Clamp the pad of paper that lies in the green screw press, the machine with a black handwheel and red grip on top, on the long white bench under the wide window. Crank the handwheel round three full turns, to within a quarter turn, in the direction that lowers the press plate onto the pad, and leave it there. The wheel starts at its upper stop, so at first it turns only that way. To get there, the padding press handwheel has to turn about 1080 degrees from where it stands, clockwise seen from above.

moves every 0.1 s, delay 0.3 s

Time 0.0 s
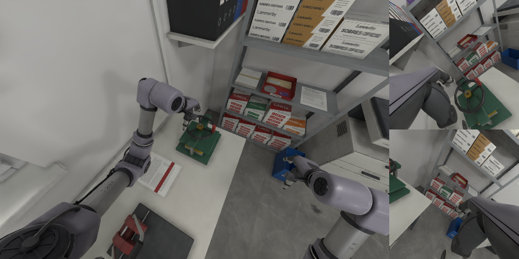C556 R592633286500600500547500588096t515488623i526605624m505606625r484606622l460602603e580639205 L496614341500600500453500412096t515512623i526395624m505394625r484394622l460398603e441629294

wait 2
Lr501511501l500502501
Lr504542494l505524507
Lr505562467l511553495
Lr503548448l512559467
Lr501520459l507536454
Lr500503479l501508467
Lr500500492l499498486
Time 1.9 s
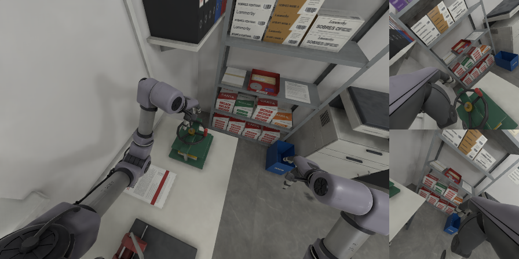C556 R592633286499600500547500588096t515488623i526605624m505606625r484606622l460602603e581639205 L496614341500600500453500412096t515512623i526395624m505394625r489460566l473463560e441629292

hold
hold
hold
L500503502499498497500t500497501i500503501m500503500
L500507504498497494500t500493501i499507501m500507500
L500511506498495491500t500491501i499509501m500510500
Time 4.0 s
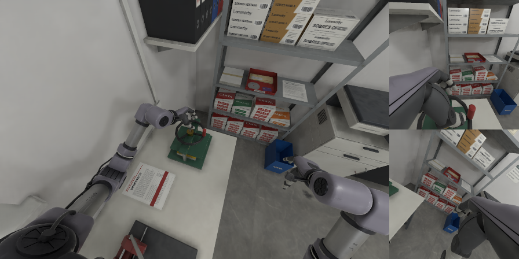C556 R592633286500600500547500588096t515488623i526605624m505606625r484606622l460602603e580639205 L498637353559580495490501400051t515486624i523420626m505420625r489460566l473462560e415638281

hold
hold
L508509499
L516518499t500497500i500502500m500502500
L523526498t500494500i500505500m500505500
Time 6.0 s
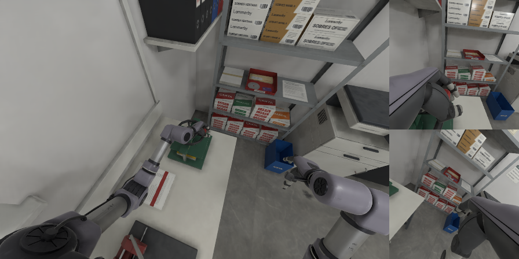C556 R592633286500600500547500588096t515488623i526605624m505606625r484606622l460602603e580639205 L520664353565576497495500400015t515470624i522440625m505439625r489460566l473462560e438648268

Lt500495500i500505500m500505500
L498500494t500495500
L493500482t500495500
L483500470500500501500t500491497i499507498m500505498r500500499l500500499
L467500463500500502500t502478490i499516494m500511494r500500497l500500498
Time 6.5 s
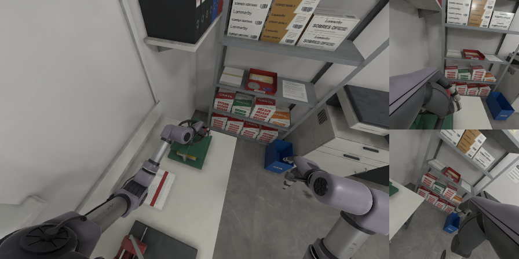C556 R592633286500600500547500588096t515488623i526605624m505606625r484606622l460602603e580639205 L520664353565576497495500400000t515462625i521448626m505447626r489460566l473462560e438648268

L453500467t505467480i498523489m500517489l500500497
L444500480500500501500t506464477i498525487m500518488r500500497
L441500496t506465478i498525488r500500497l500500498
L441500513r500500497l500500498
L446500529i498525487r500500497l500500498
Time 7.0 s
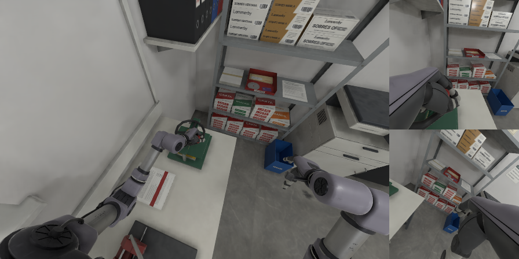C556 R592633286500600500547500588096t515488623i526605624m505606625r484606622l460602603e580639205 L506664338563578497495500400000t515455623i521449626m505453624r489460563l473462557e416649259

L455500542r500499497l500500498
L468499553500500499500r500499497l500499498
L483499559500500498500l500499498
L499499562500500498500r500499498l500499498
L515499558500500498500r500499499
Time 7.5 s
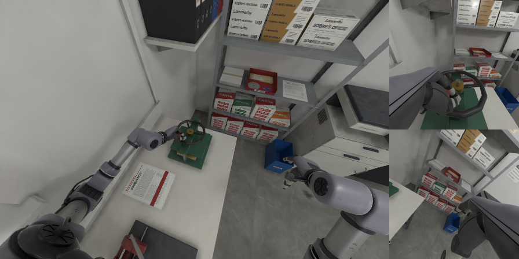C556 R592633286499600500547500588096t515488623i526605624m505606625r484606622l460602603e580639205 L480664349563578496495500400000t514455622i521449626m505454623r488459558l473462554e396637267

L530499550501500498500r500498499l500499499
L543499541i498524488
L554499527500499499500l500499499
L560500511500499499500
L561500494r500501500
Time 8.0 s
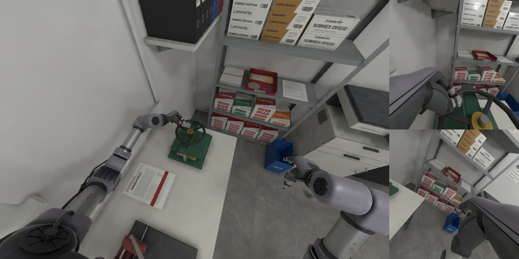C556 R592633286500600500547500588096t515488623i526605624m505606625r484606622l460602603e580639205 L483664375565576496494500400000t514455622i521449626m505454623r488457556l472461552e413636281

L560501479
L551501465
L539501453500500501500
L525501444
L509501440500499501500
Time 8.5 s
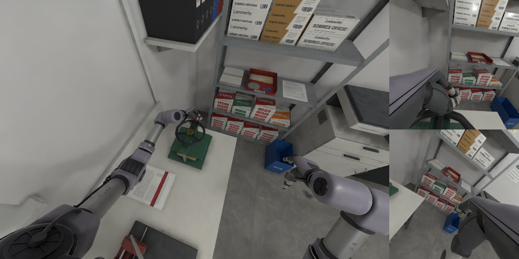C556 R592633286500600500547500588096t515488623i526605624m505606625r484606622l460602603e580639205 L511664379566575496494500400000t514454622i521449626m505454623r488456556l472460551e437636287

L493502440500499502500
L476502445
L463501455500500501500
L451501465499500501500
L444500479499500501500
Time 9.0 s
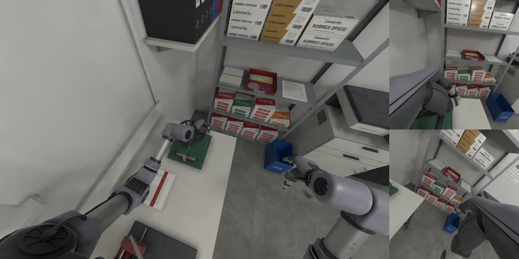C556 R592633286500600500547500588096t515488623i526605624m505606625r484606622l460602603e580639205 L521664352564576497494501400000t514454622i521449626m505454623r488457556l472460551e438648268

L440500495
L442500511
L445500527
L454499542
L467499552500500499500
